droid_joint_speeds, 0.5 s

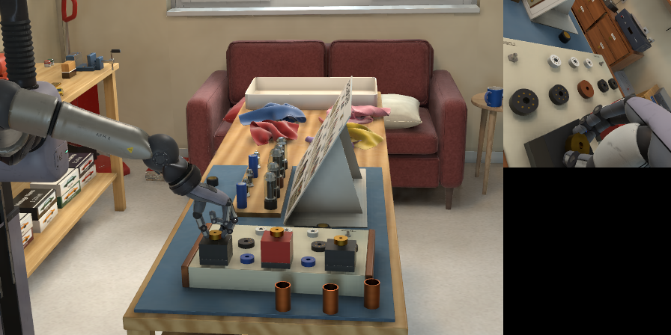R joints 150 56 13 98 -56 -30 -10, 534 -297 111, 1 -1 -100, 93 36 0, 17, tips 13 24 104, 20 53 105, 6 55 105, -8 34 52. Torso joints 731. Base. Camera 799 -1707 718, -13 94 -31, 99 12 -3

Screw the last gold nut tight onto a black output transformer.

[-0.16, -1.56, -0.72, 0.21, 0.18, 0.50, 2.25, 0.95, -0.007, -0.042, 0.023, 0.003, 0.022, 0.012, 0.001, 0.020, 0.013, 0.000, 0.000, -0.008, -0.001, 0.000, 0.000, 0.000]
